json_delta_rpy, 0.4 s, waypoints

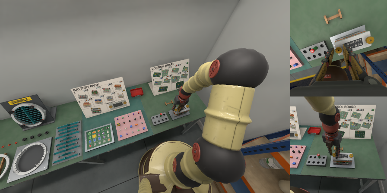R 449 -102 122, 0 0 -100, -2 -100 0, 34. Base. Camera 47 187 938, 55 -3 -83, -5 -100 0

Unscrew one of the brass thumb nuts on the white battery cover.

{"arm": {"position": {"x": -0.9, "y": -0.1, "z": -0.1}, "rotation": {"roll": 0.0, "pitch": -0.1, "yaw": 0.9}, "grip": 0.11}, "base": {"forward": 0.4, "left": 0.3, "turn_left": 0.0}}
